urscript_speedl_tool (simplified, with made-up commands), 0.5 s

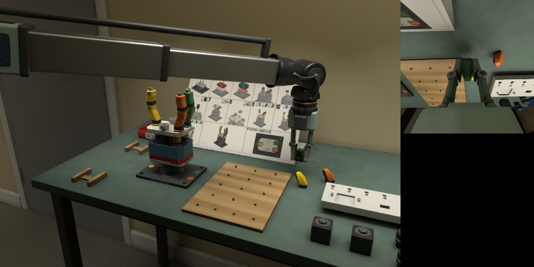R 271 391 868, 0 100 0, 90 0 -44, 21. Base. Camera 456, -1 35 94, 100 2 0

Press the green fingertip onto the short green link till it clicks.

speedl(in_tool([-0.085, -0.182, -0.158, -0.01, 0.01, 1.02]), a=5)
rq_move(255)
set_base([0.000, 0.000, 0.000])
